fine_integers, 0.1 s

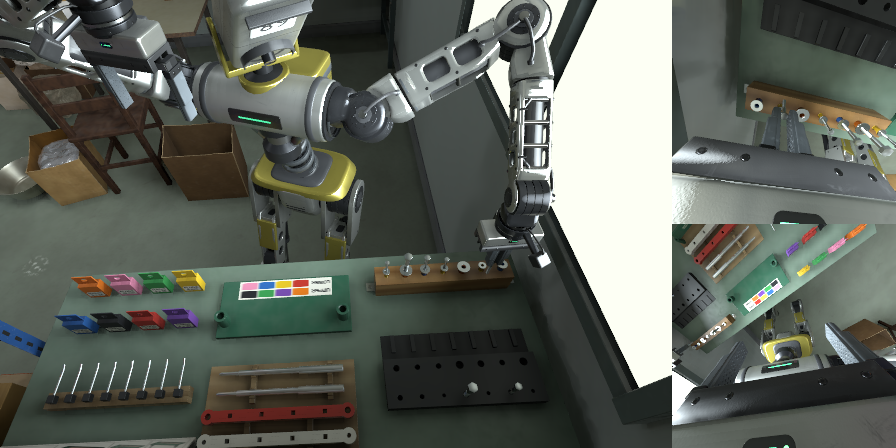R 274 -52 544, 0 0 -100, 0 -100 0, 110. L 139 535 156, 0 0 -100, 38 -93 0, 10. Base. Camera 634 390 881, -54 -24 -81, -33 94 -6
27438,-5151,54441,-31413,53,30,11000,13889,53543,15626,-30801,-6011,6,1020,0,0,0

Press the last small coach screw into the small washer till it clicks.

27446,-5143,54441,-31410,52,22,11000,11969,52725,15382,-30824,-6013,39,20,1,2,1
